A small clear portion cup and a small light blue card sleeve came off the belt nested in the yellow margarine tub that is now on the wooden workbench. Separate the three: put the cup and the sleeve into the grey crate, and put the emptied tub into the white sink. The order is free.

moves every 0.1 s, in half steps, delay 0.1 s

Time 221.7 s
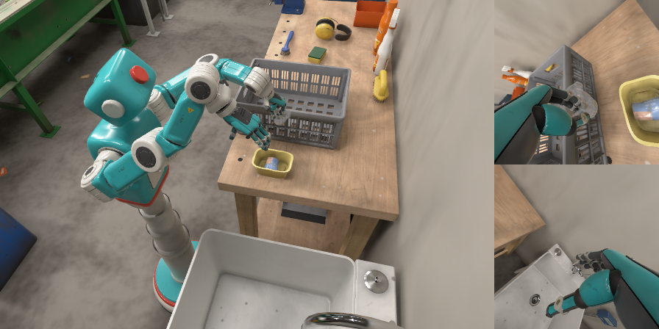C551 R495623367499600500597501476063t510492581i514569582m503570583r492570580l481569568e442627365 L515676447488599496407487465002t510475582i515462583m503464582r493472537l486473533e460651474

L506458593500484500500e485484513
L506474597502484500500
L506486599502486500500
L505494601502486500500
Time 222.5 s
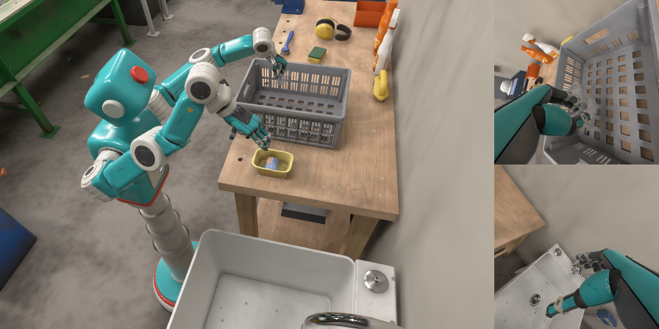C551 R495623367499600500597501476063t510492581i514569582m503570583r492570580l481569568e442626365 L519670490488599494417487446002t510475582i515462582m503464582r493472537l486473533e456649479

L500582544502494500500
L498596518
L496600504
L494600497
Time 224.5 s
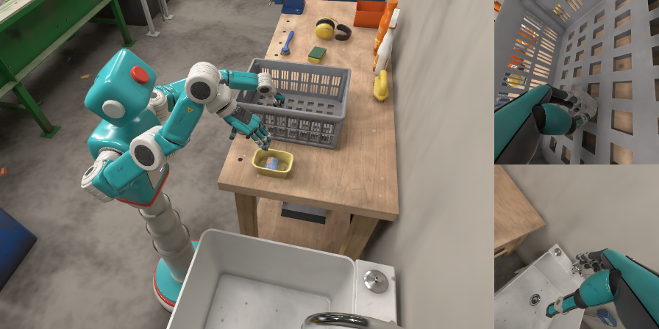C551 R495623367499600500597501476063t510492581i514569582m503570583r492570580l481569568e441626366 L519717498489599494419487443002t509475582i515463582m503464582r493472537l486473533e457667479

hold
hold
L492498495500500502500t501491497i499505498m500504498
L489498493498500504500t500501500i500501500m500501500
L487496491496500506500t500502500i500498500m500498500
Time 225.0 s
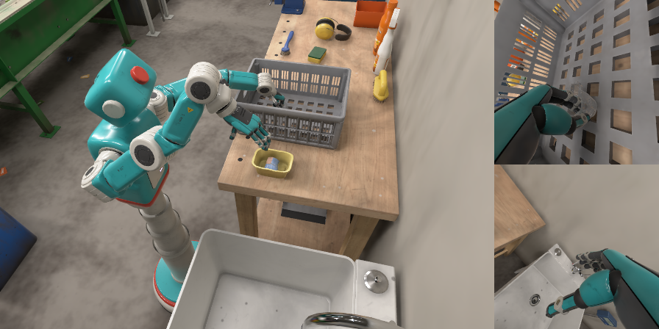C551 R495623367499600500597501476063t510492581i514569582m503570583r492570580l481569568e441626366 L519717498488599494419486443003t509476582i515462582m504464583r493472537l486473533e457666479

L487494491496500506500t500504500i500496500m500496500
L489490491496500504500t500510500i500489500m500488500r500500501l500500501
L489480493498500504500t500522499i500478500m500478500r500502502l500501503
L490456495t501528499i500472500m500471500r500501504
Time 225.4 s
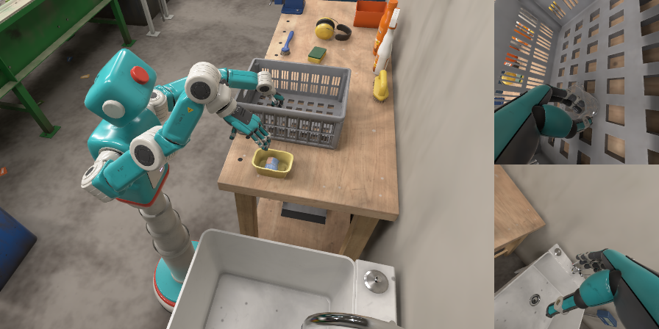C551 R495623367499600500597501476063t510492581i514569582m503570583r492570580l481569568e441626366 L517716497484598491420482443017t509482582i515455583m504456583r493472537l486473534e456666480

L492432497502500498500r500501502
L492414495507500487500r500500502l501501502
L492404495516500477500t500504499i500498499l501501502
L490400495521500470500r500500501
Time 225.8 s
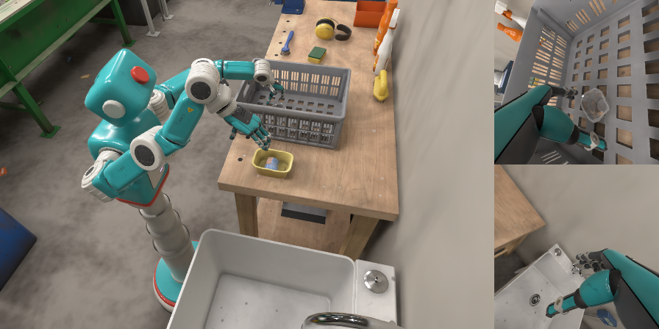C551 R495623367499600500597501476063t510492581i514569582m503570583r492570580l481569568e441626366 L517701497490599495419488443063t510507581i515432583m504431583r494473540l486474537e452661484

L491402491521500468500r500500501
L492414481521500470500m501500500r500500501l500500501
L493428467518502473500r500500501
L491448441511516487500r500500501
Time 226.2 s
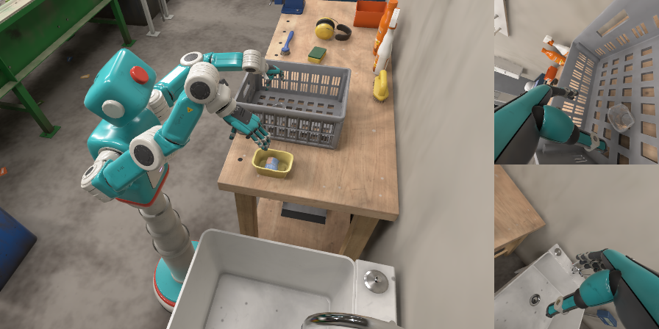C551 R495623367499600500597501476063t510492581i514569582m503570583r492570580l481569568e441626366 L516681494512599510419516443063t510508581i515433583m504430583r494473542l486475538e445658489

L489466417504528504500r500500501
L488482401501532512500r500500501
L487494393501532514500r500500501e528486480
L487502391501532514500e532486477
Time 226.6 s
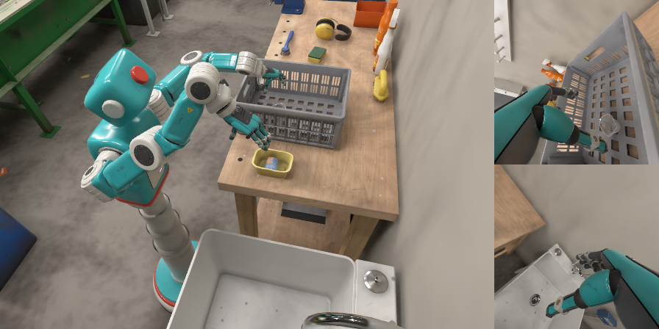C551 R495623367499600500597501476063t510492581i514569582m503570583r492570580l481569568e441626366 L515675476512599511410516460063t510508581i515433583m505430583r494473543l486475539e446656489

L487508393501532512500e534486473
L487522394499534514500
L486538400499534514500
L488556411501534514500
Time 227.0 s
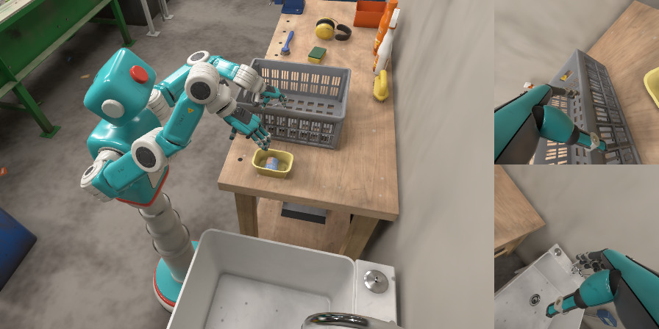C551 R495623367499600500597501476063t510492581i514569582m503570583r492570580l481569568e442627365 L513679453505599510401506484063t510508581i515432583m505430583r494473543l486475539e452653484

L491570421501534514500
L492580429499534514500
L491582437499530512500
L492570449499524510500
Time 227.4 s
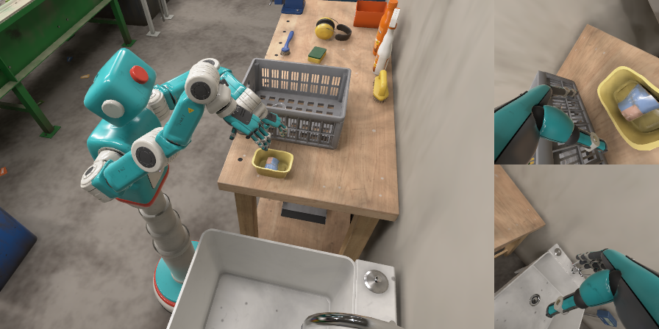C551 R495623367499600500597501476063t510492581i514569582m503570583r492570580l481569568e442627365 L511695437497599510401496509063t510508581i515432583m505430583r494473543l486475539e458657478

L493550463499518506500
L494526479500510504500
hold
hold
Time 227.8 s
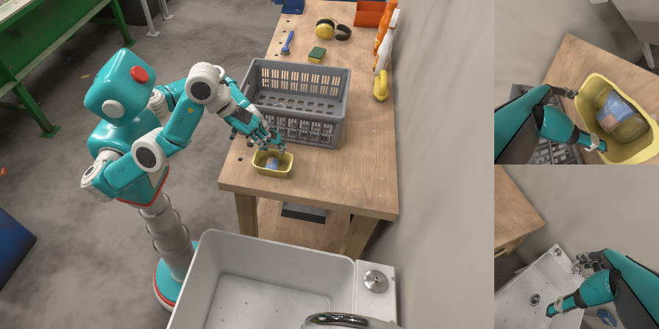C551 R495623367499600500597501476063t510492581i514569582m503570583r492570580l481569568e442627365 L510704430493599510402491520063t510508581i515432583m505430583r494473543l486475539e462661473

L498498500
hold
L496504500
L498526502e504504494
L499550506500498498500
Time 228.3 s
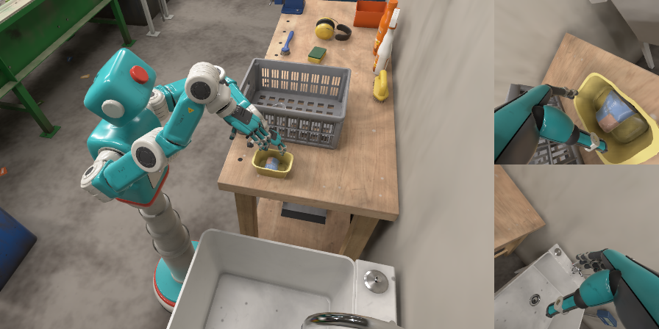C551 R495623367499600500597501476063t510492581i514569582m503570583r492570580l481569568e442627365 L510705431493599510402491520063t510508581i515432583m505430583r494473543l486475539e462661473

L499556506502496498500
L498552504
L496546500
L496540500
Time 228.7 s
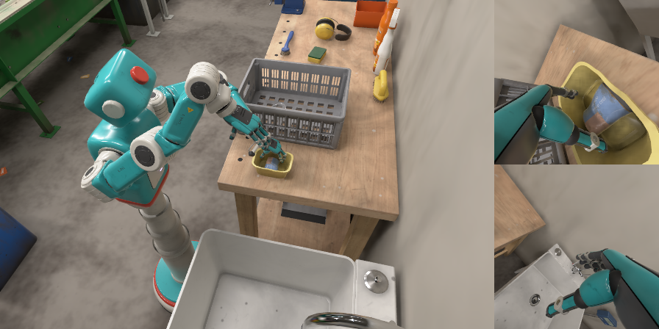C551 R495623367499600500597501476063t510492581i514569582m503570583r492570580l481569568e442626366 L511717432493599511402491518063t510508581i515432583m505430583r494473543l486475539e462665472

L496536500
L496532498
L496518498
hold
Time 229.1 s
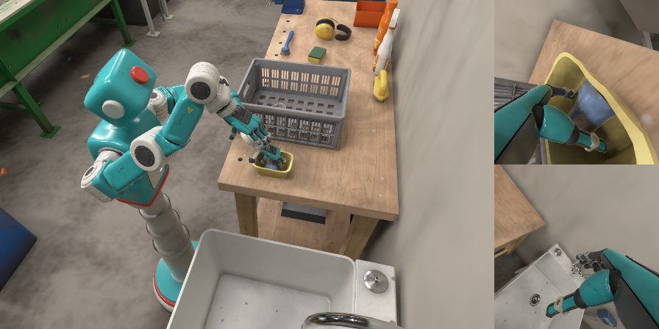C551 R495623367499600500597501476063t510492581i514569582m503570583r492570580l481569568e442626366 L511725432493599511402491518063t510508581i515432583m505430583r494473543l486475539e463669471

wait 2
L498498500
Lt500493501i501502500m500505500
Li501503500
Lt500493501i500502500m500505500
Lt500495500m500505500
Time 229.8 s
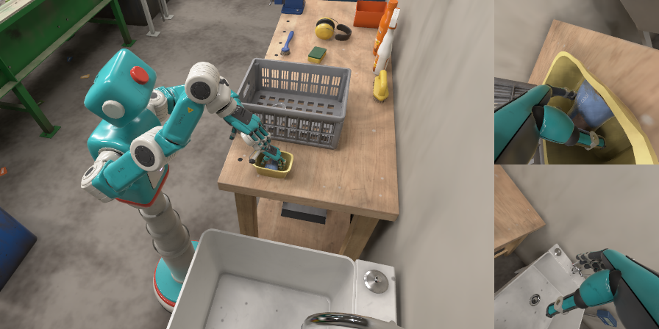C551 R495623367499600500597501476063t510492581i514569582m503570583r492570580l481569568e442626366 L511725432493599511402492518058t510503582i516436584m505434583r494473543l486475539e463669471

Lt500496500i500498499m500505500
Lt500496500i500497499m500505500
Lt500496500i500493498m500505500
Lt500496500m500505500
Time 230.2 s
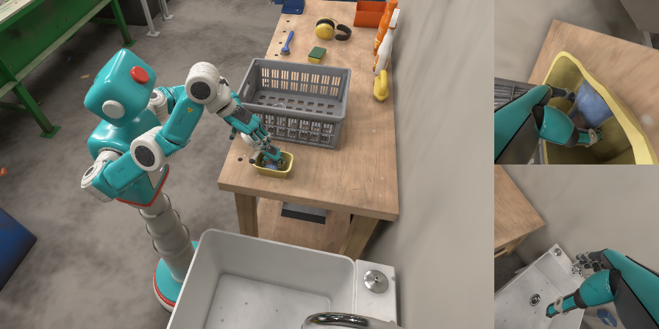C551 R495623367499600500597501476063t510492581i514569582m503570583r492570580l481569568e442626366 L511725432493599511402492518050t510498582i515438584m504439583r494473543l486475539e463669471

Lt500499500m500501500
Lt500492500i500501500m500504500
Lt500485499i500506501m500507499r500500498l500500499
Lt500481498i500508502m500509499l501500498
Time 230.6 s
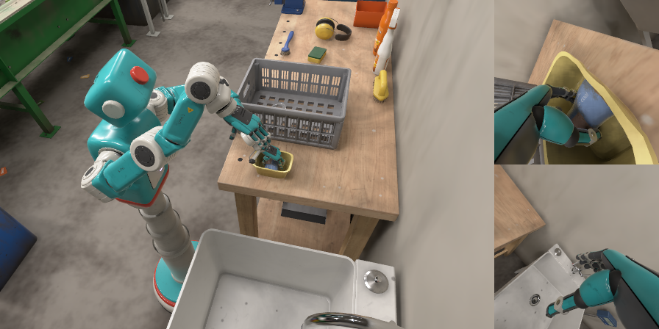C551 R495623367499600500597501476063t510492581i514569582m503570583r492570580l481569568e442626366 L511725432493599511402492518050t510497582i515433583m504440583r494473543l486475539e463669471

L496496500m500510499
L496478500t500482498i500504501m499513498r500500498
L496460498498498500500l500500498
L496450498r500500498
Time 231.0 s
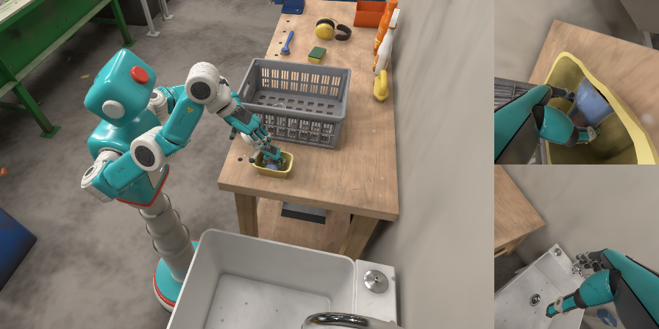C551 R495623367499600500597501476063t510492581i514569582m503570583r492570580l481569568e442626366 L511723432493599511402492518045t510494582i515438584m504440583r494473541l487475537e463669471

L496446500
L496434500
L496426498r500500498l500499499e500466504
L498436498
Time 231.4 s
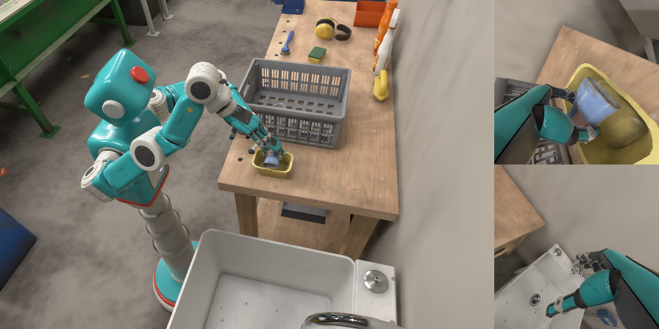C551 R495623367499600500597501476063t510492581i514569582m503570583r492570580l481569568e442626366 L511711432493599510402492517044t510494582i515439584m504441583r494473539l486475535e462664473

L498454498
L496474500
hold
hold
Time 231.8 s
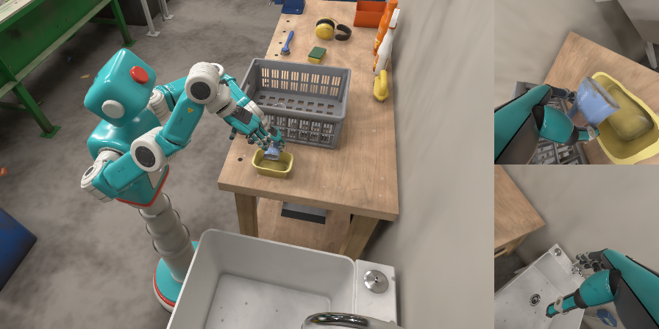C551 R495623367499600500597501476063t510492581i514569582m503570583r492570580l481569568e442626365 L511701432493599510402492517044t510494582i515439584m504441583r494473538l486474535e461659474

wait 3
L498500500
hold
L498500500
hold
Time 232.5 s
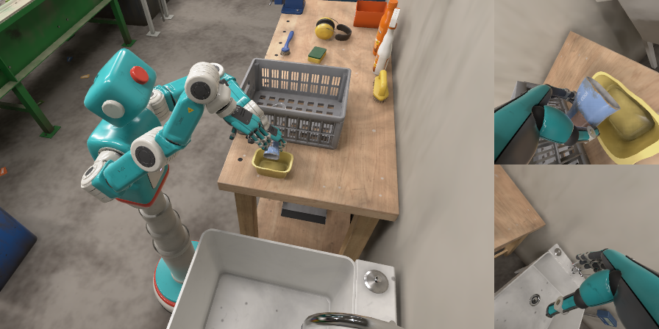C551 R495623367499600500597501476063t510492581i514569582m503570583r492570580l481569568e442626365 L511701432493599510402492517044t510494582i515439584m504441583r494473538l486474535e461659474

hold
L495472516499494506500
L491444535497488514500
L488426551496484518500
L487416559496482520500
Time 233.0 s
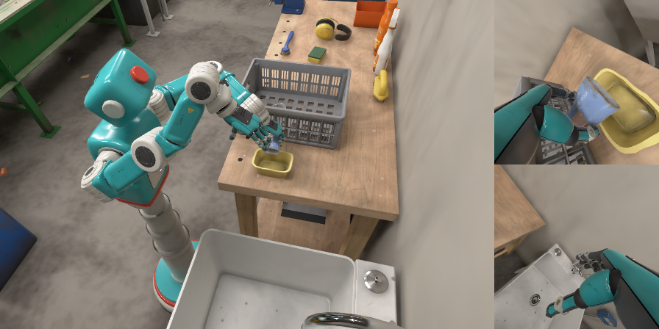C551 R495623367499600500597501476063t510492581i514569582m503570583r492570580l481569568e442626365 L511696436488599508402487513044t510494582i515439584m504441583r494473538l486474535e460657476

L486414565496480520500
L484420571496480522500
L483432581496480522500
L480448591496478524500
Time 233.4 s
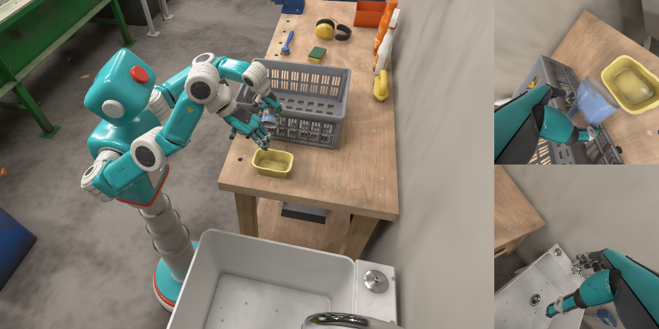C551 R495623367499600500597501476063t510492581i514569582m503570583r492570580l481569568e442626365 L508678450472596502404472500044t510494582i515439584m504441583r494473538l486474535e457652479

L477466598496478524500t499483497m501513498r500499499l500499499
L477482602496480522500
L477494604496480520500
L477506604496480520500
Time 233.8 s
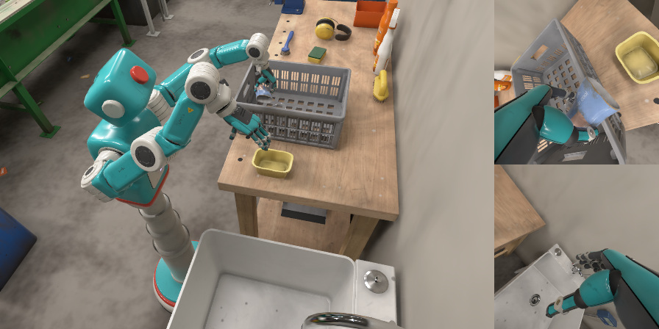C551 R495623367499600500597501476063t510492581i514569582m503570583r492570580l481569568e442626365 L504670471457590493411456487044t510494582i515439584m505441583r494473537l486473534e454650481

L480530597498480520500
L481554581498484518500
L486580551499490510500
L490598523t502483498i499503500r499499500
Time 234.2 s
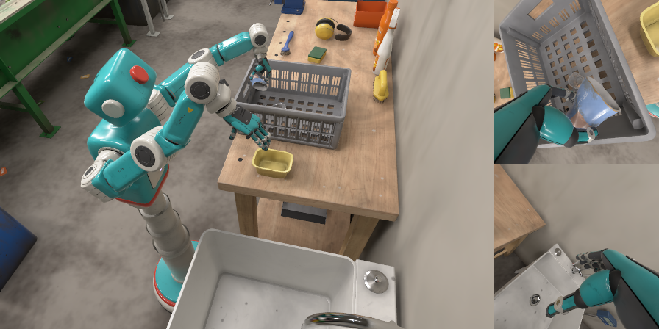C551 R495623367499600500597501476063t510492581i514569582m503570583r492570580l481569568e442626365 L500676492446582483421443477044t509494582i515439584m505441583r494473537l486473534e455650480

L491606507502500500500e489542515
L494606499e495534508
L494604496
L494596496
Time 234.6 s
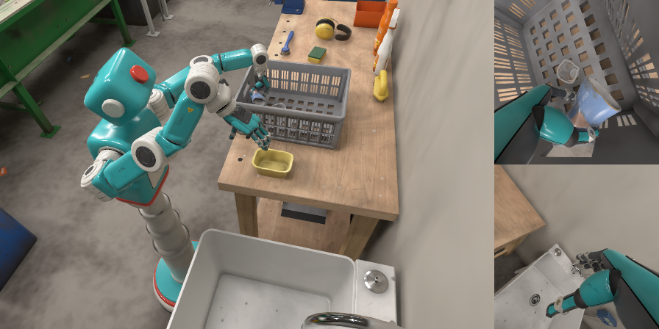C551 R495623367499600500597500476063t510492581i514569582m503570583r492570580l481569568e442627365 L499698495445581482422442475044t510495582i515439584m505441583r493472537l486473534e453659484

L496572498
L496550498
L494538496
L494530496
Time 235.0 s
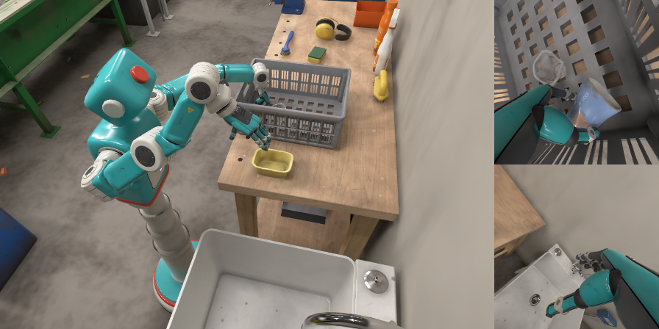C551 R495623367499600500597501476063t510492581i514569582m503570583r492570580l481569568e442626365 L499715495445581482422442475044t510495582i515440584m505442583r493472537l486473534e454665482

L494516497
L494504497
hold
hold
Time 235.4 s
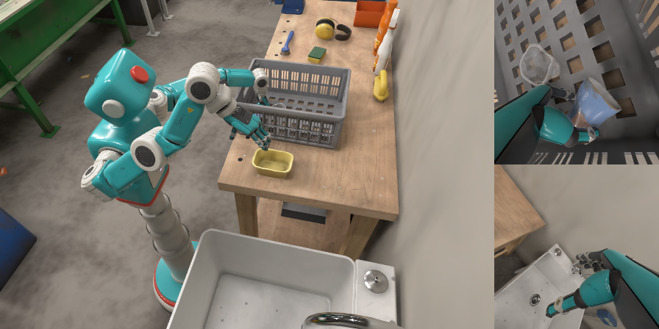C551 R495623367499600500597501476063t510492581i514569582m503570583r492570580l481569568e442626365 L499720495445582482422442475044t510495582i515440585m505442583r493472537l486473534e455667481

hold
hold
L492496495
L493494493
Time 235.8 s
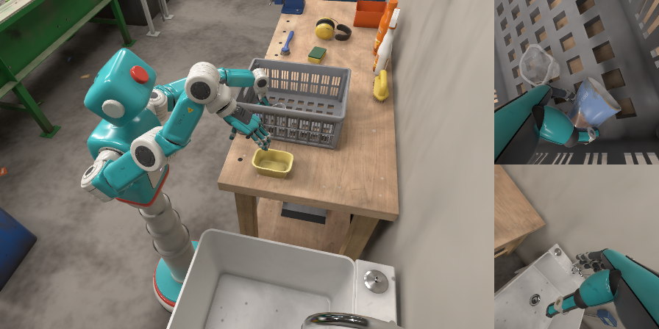C551 R495623367499600500597501476063t510492581i514569582m503570583r492570580l481569568e442626365 L499720495445582482422442475044t510495582i515440585m505442583r493472537l486473534e455667481

hold
hold
hold
R493510509500498498500t500512501i500488501m500488500r500488500l500491504 L494496497t500490499i500501500m500506499
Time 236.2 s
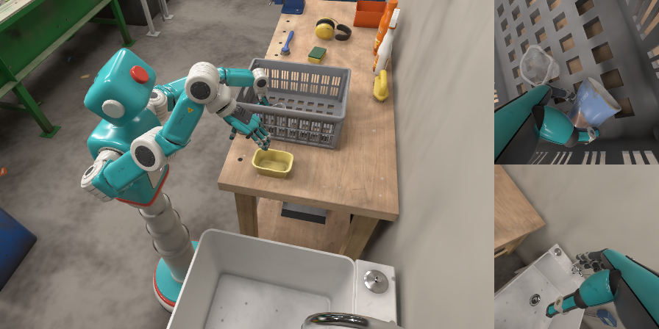C551 R495623367499600500597501476063t510492581i514569582m503570583r492570580l481569568e442626365 L499720495445582482422442475044t510495582i515439585m505442583r493472537l486473534e454667481

R494518522500496496500 Lt499500500i500499500m500501500
R495526534500494496500t500512500i500488500m500488500r500489500l500491504e520532482 L494494497t500502500i500500501m500498500
R494532542500492498500t500509500i500491500m500488500r500489500l500491501e514526479 L494492496t500504500m500496500
R494538546502490500500i500494500m500495500r500494500l501494501e515530489 L494490496t500504500m500495500
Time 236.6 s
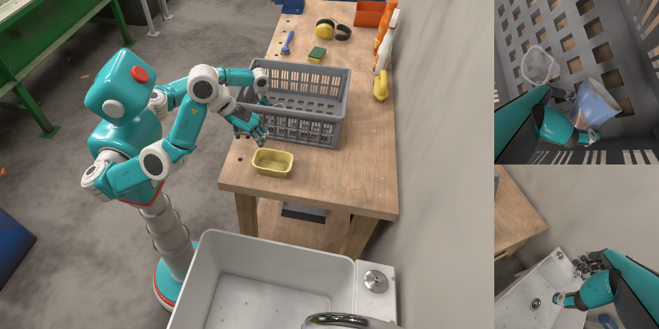C551 R495627373502600499598498479042t510505582i514556583m503557583r492558580l481560572e445632363 L499719495445582482422442475048t510497582i515439584m505440583r493472537l486473534e454667481

R496536548502490498500t500507500m500496500r500493500l500492500e512528497 L494484497
R496536550500490496500i500496500m500496500l500497500e510524499 L494460497t500506500i500498500m500496500r500500501l500500501
R496536550500490496500t500507499i500495499m500497499r500497500l500497500e508520501 L494432496t500504500i501494499r500502502l500501502
R496534548502490496500t500502500i500498500m500497500e508516503 L494408496m499499500r500501504l500501504
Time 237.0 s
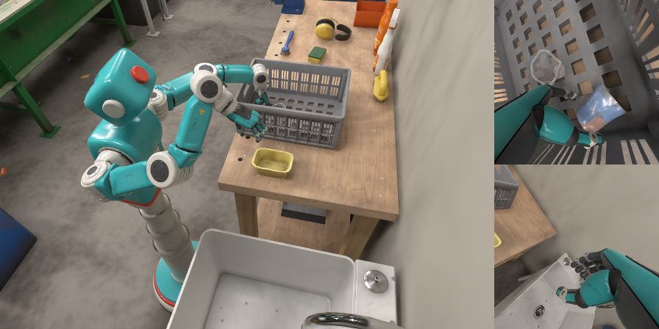C551 R495635384504600500599496486029t510512582i514550583m503551583r492550581l482551572e448638361 L499713495445582482422442475056t510503582i515438584m505435583r493472537l486473534e453665483

R496534548502490496500e506512503 L494396496i501498499r500501502
R496534548500490496500i500501500e504508504 L492390495r500500502
R496534548500490498500t500499500e503504510 L492390497r500500501
R496534548502490498500e503500512 L492392497502500500500i500499500l500500501
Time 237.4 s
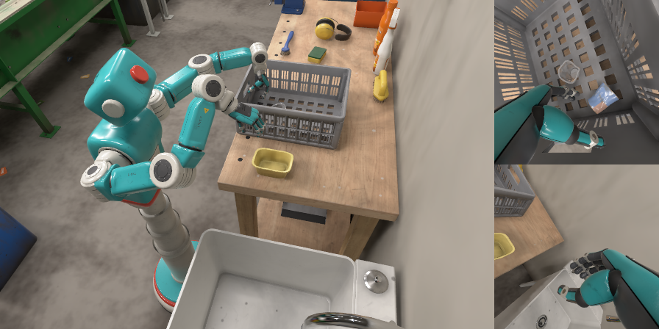C551 R495643394506600500600494494026t510513582i514549583m503549583r492549581l482551572e449640360 L499691495445582482422443475059t510504582i516436583m504434583r493473541l485474537e452657484

R498534548502490496500e501500510 L490394497502500496500i500499500r500500501
R496534548502490496500e501498512 L488406499508498483500r500500501
R496534550500490496500e502498520 L484418501511496471500r500500501l501500501
R496534550500490496500e502496524 L480424504513494467500r500500501
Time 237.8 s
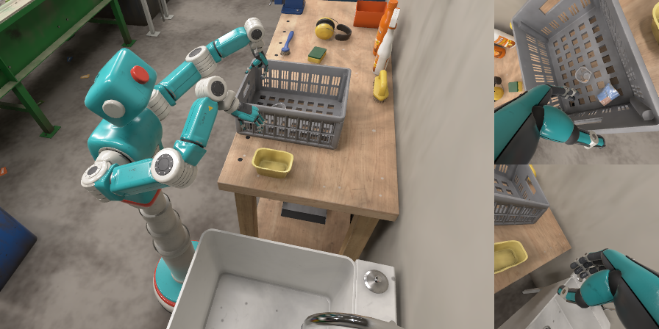C551 R495650405508600502600492501026t510513582i514549583m503549583r492549580l482551572e449640362 L498670495453587485418451472060t510504582i516435583m504434583r493473542l485474538e452648482

R496534550500490496500e500494524 L482426504513492467500r500500501
R496534548502490496500e500494526 L484424503515494465500r500500501
R498534546502490496500e499494530 L482424502515494465500
R498534546500490496500e497496532 L482426502513494465500
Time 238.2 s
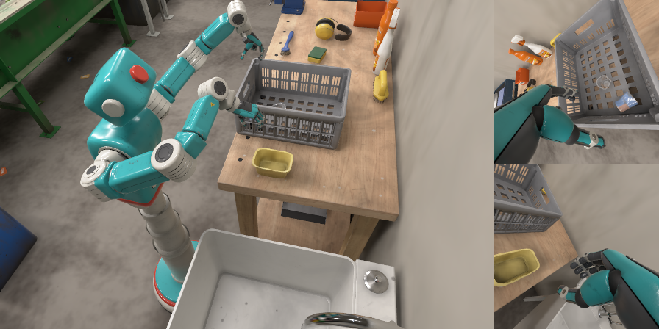C551 R495658417511599503599489508026t510513582i514549583m503549583r492549580l482551572e449639367 L495654497477597493410476464060t510504582i516435583m504434583r493473543l486474539e445646487

R496532546500490496500e501502538 L482426504513494465500
R496530544500492496500 L482426504513494465500
R497528538500492496500 L484428505513494467500
R497520530 L486442503512494473500
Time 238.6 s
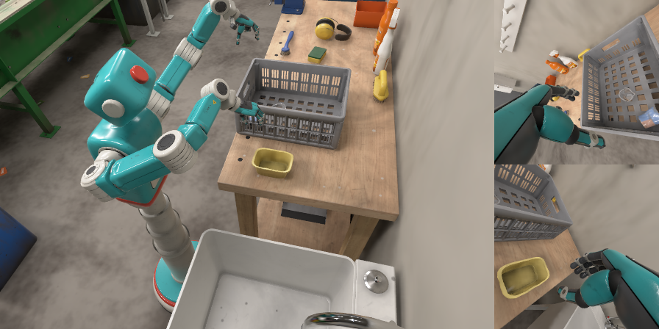C551 R495665427513599503598487515026t510513582i514549583m503549583r492549580l482551572e449639373 L493638499503600502409504459060t510504582i516435583m504434583r493473543l486474539e442644488

R496514520502496498500 L488456501510496481500
L492476499505498488500
R496502500
L496498498
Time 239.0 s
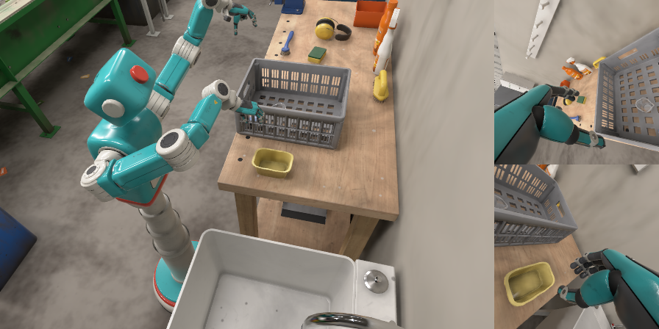C551 R495668431514599505597486517026t510513582i514549583m503549583r492549580l482551572e449641377 L492630500516598508411518457060t510504582i516435583m504434583r493473543l486474539e441642488

hold
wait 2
R494498496 L496500498
R492496495 L498502498
hold
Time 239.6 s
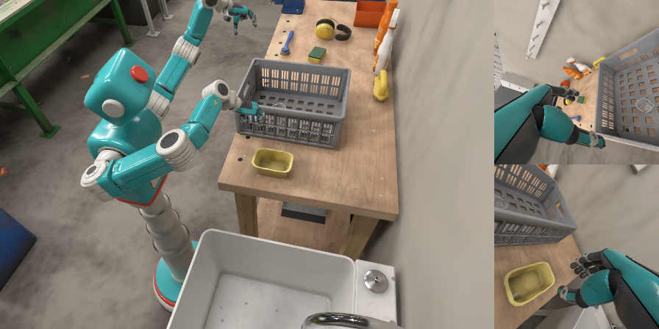C551 R495668431514599505597486517026t510513582i514549583m503549583r492549580l482551572e449641377 L492630500516598508411518457060t510504582i516435583m504434583r493473543l486474539e441642488

hold
hold
R496504498 L496502498
R496514496e506532504 L496514498e508516497
R496528496e510556505 L498528498e515534493
